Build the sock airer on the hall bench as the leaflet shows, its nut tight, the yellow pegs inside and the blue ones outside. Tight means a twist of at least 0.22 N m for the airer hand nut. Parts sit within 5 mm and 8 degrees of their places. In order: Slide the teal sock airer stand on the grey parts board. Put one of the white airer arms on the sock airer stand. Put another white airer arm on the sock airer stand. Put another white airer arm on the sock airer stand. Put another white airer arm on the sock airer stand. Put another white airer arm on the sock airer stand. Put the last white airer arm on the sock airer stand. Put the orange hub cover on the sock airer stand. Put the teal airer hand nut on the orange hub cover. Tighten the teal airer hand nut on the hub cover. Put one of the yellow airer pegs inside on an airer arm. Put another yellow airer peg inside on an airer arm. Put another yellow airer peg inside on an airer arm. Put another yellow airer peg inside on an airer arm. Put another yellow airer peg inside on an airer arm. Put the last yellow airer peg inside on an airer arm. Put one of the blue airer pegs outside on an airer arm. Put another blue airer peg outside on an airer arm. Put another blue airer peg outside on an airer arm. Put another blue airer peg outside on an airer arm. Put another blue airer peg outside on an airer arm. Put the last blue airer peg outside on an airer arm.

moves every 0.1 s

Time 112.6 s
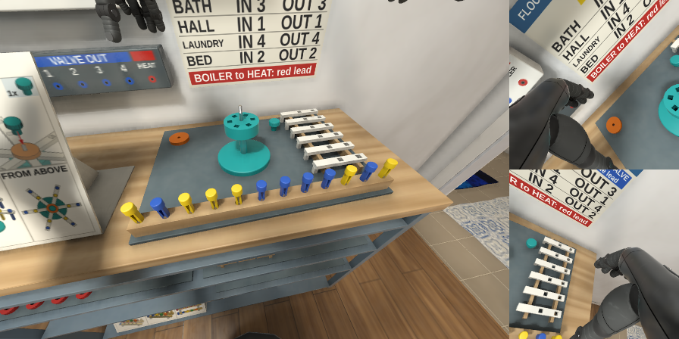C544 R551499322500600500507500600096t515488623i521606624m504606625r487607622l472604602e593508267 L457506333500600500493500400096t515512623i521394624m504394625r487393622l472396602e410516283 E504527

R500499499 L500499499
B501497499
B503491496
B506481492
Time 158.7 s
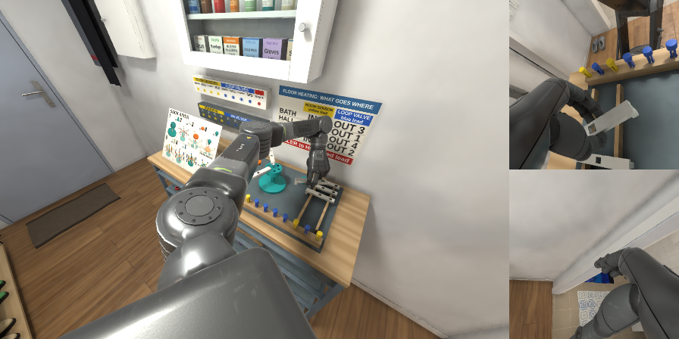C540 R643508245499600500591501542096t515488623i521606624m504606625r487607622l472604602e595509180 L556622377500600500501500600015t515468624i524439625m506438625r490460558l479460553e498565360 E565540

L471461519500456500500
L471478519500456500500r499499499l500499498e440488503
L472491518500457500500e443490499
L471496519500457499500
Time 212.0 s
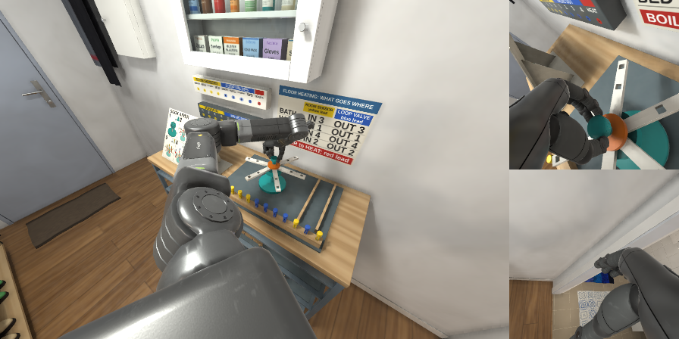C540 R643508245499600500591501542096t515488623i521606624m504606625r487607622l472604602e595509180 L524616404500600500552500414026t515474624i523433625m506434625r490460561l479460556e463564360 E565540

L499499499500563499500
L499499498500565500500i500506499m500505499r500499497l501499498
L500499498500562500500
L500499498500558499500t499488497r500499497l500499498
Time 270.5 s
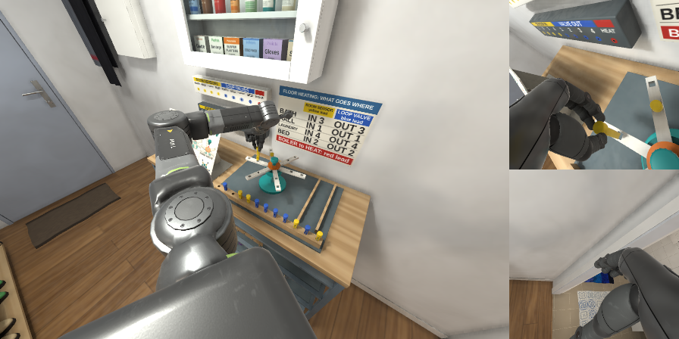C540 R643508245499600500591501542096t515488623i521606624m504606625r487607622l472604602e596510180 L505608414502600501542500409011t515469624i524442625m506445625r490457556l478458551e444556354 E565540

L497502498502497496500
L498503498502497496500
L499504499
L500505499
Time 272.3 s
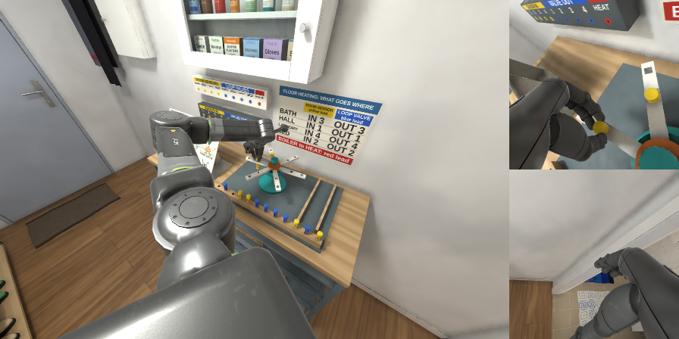C540 R643508245499600500591501542096t515488623i521606624m504606625r487607622l472604602e596510180 L504623414506600503545500411011t515469624i524442625m506445625r490457556l478458551e444556354 E565540

Lt500501500i500499500m500499500
L499499498t500502500i500498500m500498500
L499492497t500502500i500497500m500497500
L497485493500499501500i500498500
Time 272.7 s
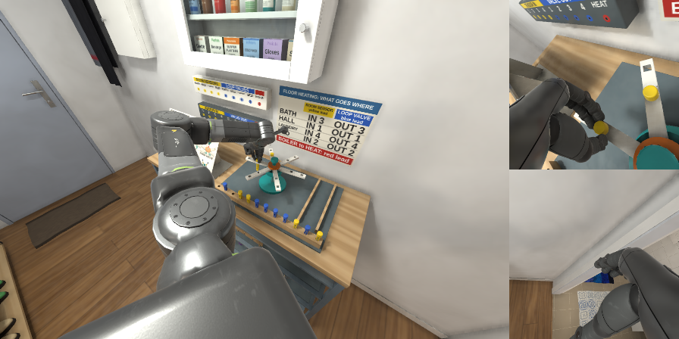C540 R643508245499600500591501542096t515488623i521606624m504606625r487607622l472604602e596510180 L504624414506600503545500411016t514472625i524439625m506443625r490457556l478458551e444556354 E565540

L491480480499496501500t500505500i500493500m500490500r500502502l500501501
L484480464499492501500t501500500i500497500m500494500r500502506l500502505
L475487447498488502500t501503500i500494500m500491500r499500505l500501504e474501485
L470497436498486502500t501499500i500498500m500497500r500501504l501502504e473502483
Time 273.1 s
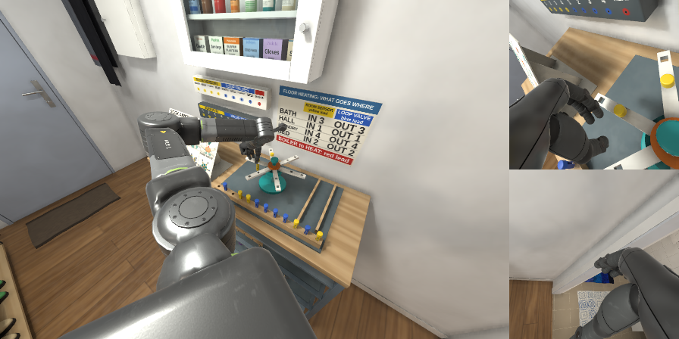C540 R643508245499600500591501542096t515488623i521606624m504606625r487607622l472604602e596510180 L499617402504600503553500415025t515474625i524434625m506435625r490459560l478460554e438556350 E565540

L468516433498485503500t500502500i500496500m500495500r500500502l501501504e476501484
Re501499501 L470530436498485503500m500498500r500500502l501501504e483499487
L477539450498488502500t500502500i500497500m500498500r500500502
L485538466498492501500r500500502
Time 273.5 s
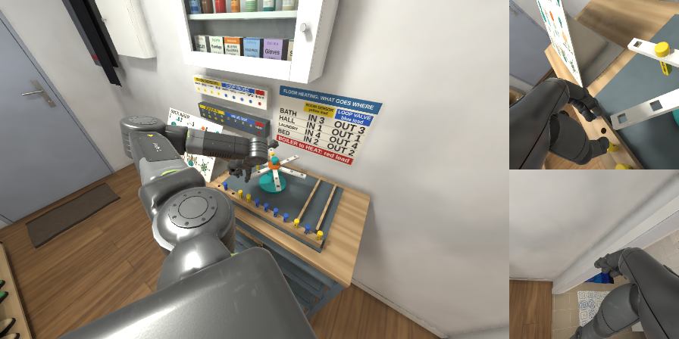C540 R643508246500600500591500542096t515488623i521606624m504606625r487607622l472604602e596510181 L488626379501600502568500427030t515476625i524431625m506431625r490459563l479461559e431556345 E565540

L493527483498496501500r500500502
L497513493r500500502
hold
hold
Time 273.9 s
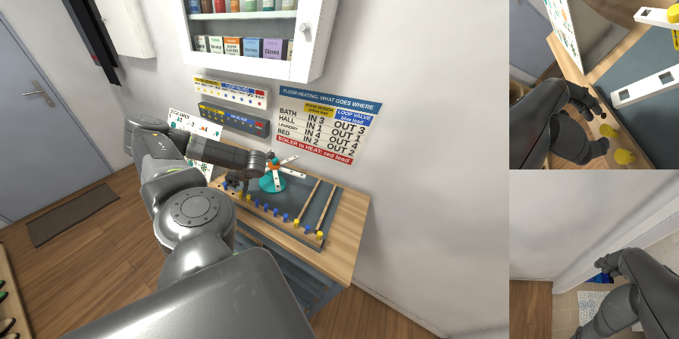C540 R643508245499600500591501542096t515488623i521606624m504606625r487607622l472604602e596510181 L486634375500600500570500429032t515476625i524429625m506430625r490459565l479461559e432556346 E565540

hold
L500501499
L499505499
L499510498
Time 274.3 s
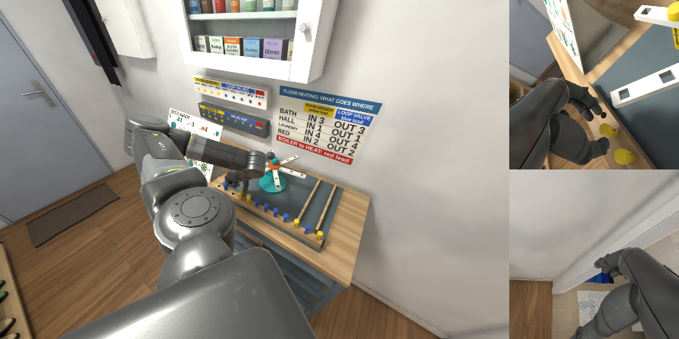C540 R643508245499600500591500542096t515488623i521606624m504606625r487607622l472604602e596510181 L485635375500600500570500429032t515476625i524429625m506430625r490459566l479461559e432556346 E565540

L499512498
L500511498
L500508499t500497500i500503500m500502500
L500504499t500494500i500505500m500504500
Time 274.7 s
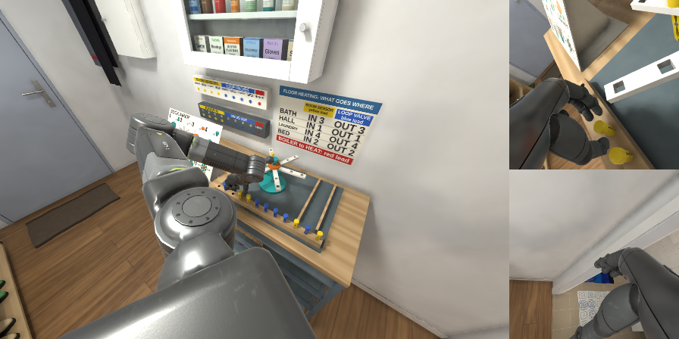C540 R643508245499600500591500542096t515488623i521606624m504606625r487607622l472604602e596510181 L485639375500600500570500429031t515476625i524430625m506430625r490459566l479461559e434556347 E565540

Li500505500m500504500
Lt500495500i500505500m500504500
Lt500495500i500505500m500504500
Li500505500m500504500
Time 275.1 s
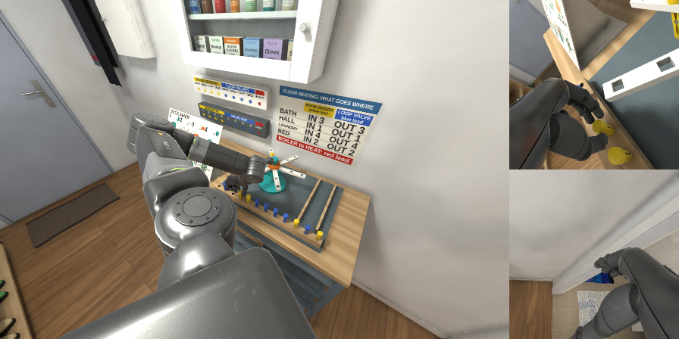C540 R643508245499600500591500542096t515488623i521606624m504606625r487607622l472604602e596510181 L485640375500600500570500429019t515469625i524436625m506436625r490459566l479461559e434556347 E565540

Lt500495500i500505500m500504500
Lt500495500i500506500m500504500
L501498499t500500499i499500499m500504500
L501494499t500501499i499500499m500505500
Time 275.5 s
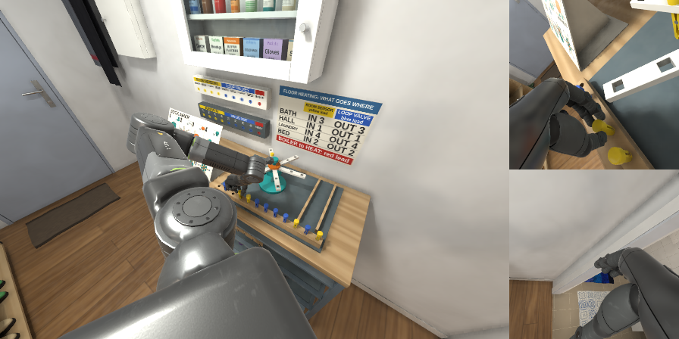C540 R643508245499600500591500542096t515488623i521606624m504606625r487607622l472604602e596510181 L485639375500600500570500429013t515467625i525440626m506440625r490459566l479461559e434556347 E565540

L501486499t500496499i499504499m501500500
L500469499500501500500t501489498i499507499m500501499r500500499
L501452500500504500500t501484496i499508498m500502498r500500497l500500498e482501486
L504439502500511500500t501486496i499507498m499504498l501500497e478503483
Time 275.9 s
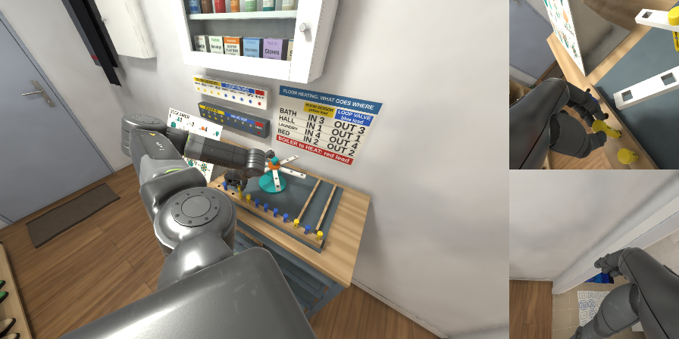C540 R643508245499600500591501542096t515488623i521606624m504606625r487607622l472604602e596510180 L485629375500600500569500428011t514466625i524440626m506440625r490459565l479461559e430555344 E565540

L508436505500520500500t502486496i499509498m500505498r500500497
L511444508500530500500t503486495i498509497m500506497r500500497l501499497
L513456511500538500500t503485495i498511496
L515473512500543500500r500500497l500500498
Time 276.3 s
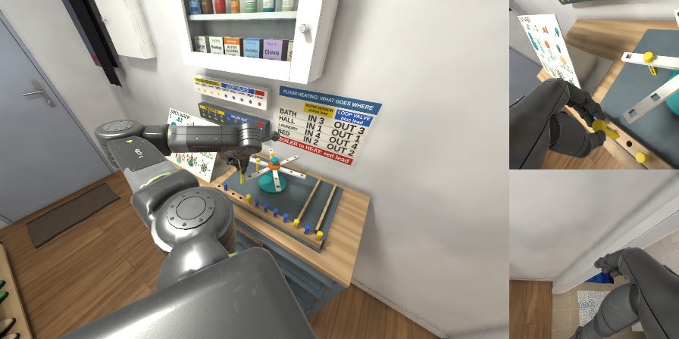C540 R643508245499600500591500542096t515488623i521606624m504606625r487607622l472604602e596510181 L489609378500600499540499408010t514465624i524440626m506441625r490459561l479460555e422556337 E565540

L516487513501544500500r500500497l500500498e482500480
L516496513501544500500t504484495l500500498e485502482
L516499513501544499500e489504485
L516499512500544499500r499499498l500499499
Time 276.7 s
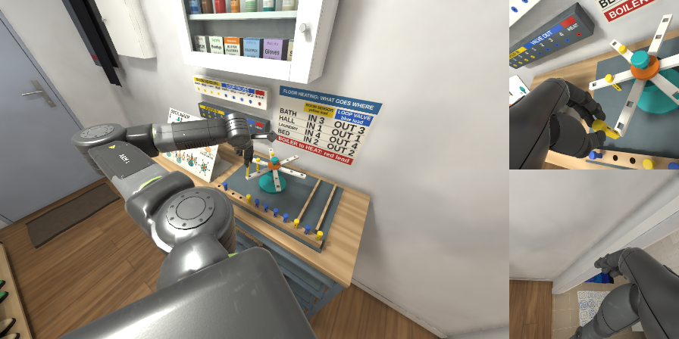C540 R643508245500600500591500542096t515488623i521606624m504606625r487607622l472604602e596510181 L495605383499600499484499401010t514466624i525441626m506441625r491460558l479460553e417556331 E565540

L516499513500544499500
L517499513500544499500e502499501
L517499513501544499500r500499499l500499499e505503508
L516499513501543499500e510505513
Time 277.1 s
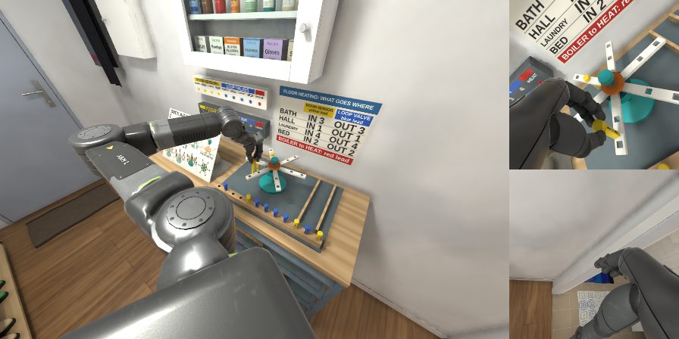C540 R643508245500600500591500542096t515488623i521606624m504606625r487607622l472604602e596510181 L501605388499600499432499426010t514465624i525441626m506441625r490459557l479459552e417556331 E565540

L515500512500540499500e514507517
L512503510500532499500t504484495i497511496r500499499l500499499
L509505506501523499500
L505505502501513500500
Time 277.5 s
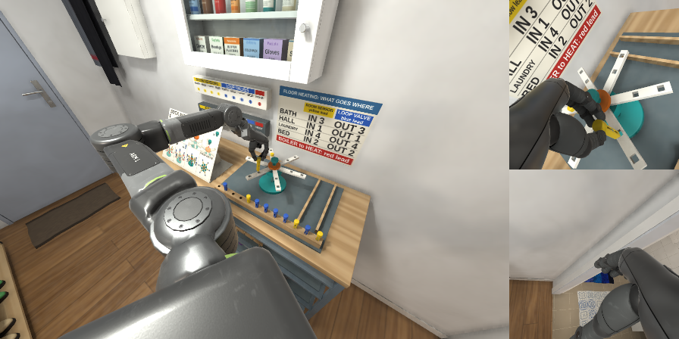C540 R643508245499600500591500542096t515488623i521606624m504606625r487607622l472604602e596510180 L505607392500600500407500462010t514465624i525441626m506441624r490458556l478458551e422558337 E565540

L502503500
L500501499500501500500
hold
hold
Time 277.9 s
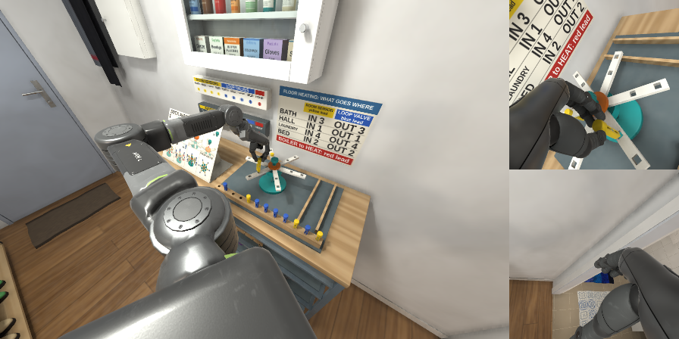C540 R643508245499600500591500542096t515488623i521606624m504606625r487607622l472604602e596510180 L506608392500600500406500467010t514466624i525441626m506441624r490457556l478458551e423558338 E565540

Lt505484495m500505498
hold
L500499499499498499500
L499499500499495498500
